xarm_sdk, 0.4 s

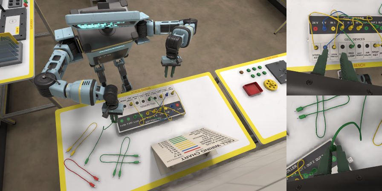R 587 -143 180, 36 -12 -92, -45 -89 -5, 12. L 474 266 282, 40 -15 -90, -34 -94 0, 28. Base. Camera 894 -157 1056, -40 24 -88, 41 91 7
right.set_servo_cartesian([587.4, -142.8, 180.0, -176.7, -22.1, -27.8])
right.set_gripper_position(91)
left.set_servo_cartesian([473.5, 266.1, 281.7, 180.0, -25.3, -20.2])
left.set_gripper_position(215)
base.move(0.0, 0.0, 0.0)

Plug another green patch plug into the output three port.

right.set_servo_cartesian([578.4, -118.1, 172.7, -175.7, -28.3, -13.2])
right.set_gripper_position(0)
left.set_servo_cartesian([473.6, 266.0, 282.1, 179.9, -25.3, -20.2])
base.move(0.0, 0.1, 0.0)
